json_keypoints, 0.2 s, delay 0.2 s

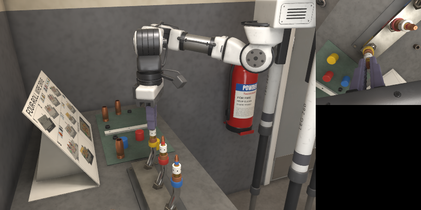R 589 237 177, 0 0 -100, 19 98 0, 8. Base. Camera 534 868 494, 5 -92 -38, -100 -5 -3
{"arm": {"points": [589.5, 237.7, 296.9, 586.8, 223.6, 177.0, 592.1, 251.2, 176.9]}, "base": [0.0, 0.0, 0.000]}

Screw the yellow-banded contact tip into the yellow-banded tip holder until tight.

{"arm": {"points": [590.1, 238.2, 298.8, 578.7, 232.0, 178.9, 600.8, 244.2, 178.8]}}
